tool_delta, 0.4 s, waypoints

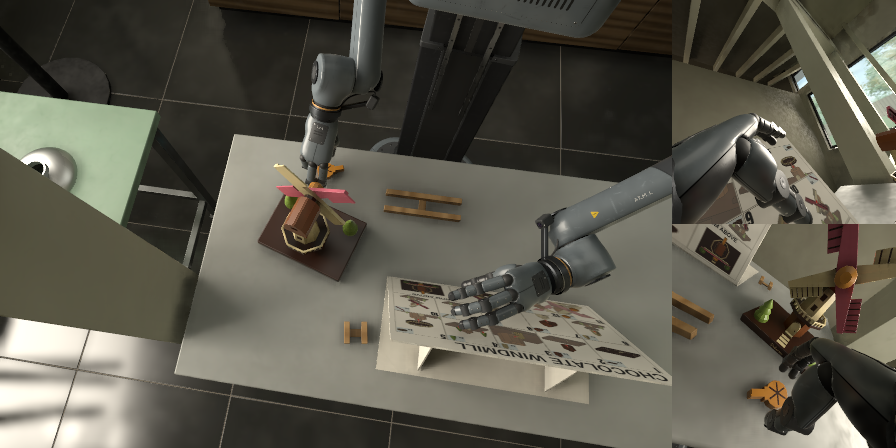R -45 926 438, 0 100 0, -35 0 -94, 59, tips 17 9 124, 27 84 125, 6 84 124, -13 40 67. L 198 757 122, -88 46 -15, 38 84 39, 96, tips 17 13 122, 29 -106 123, 6 -107 125, -18 -107 121. Base. Camera 957, -2 95 31, 100 2 0

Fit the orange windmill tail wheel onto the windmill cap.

R500500515500500500501t500500500i500500500m500500500r500500500 L500500500i500500500m500500500 B500500500
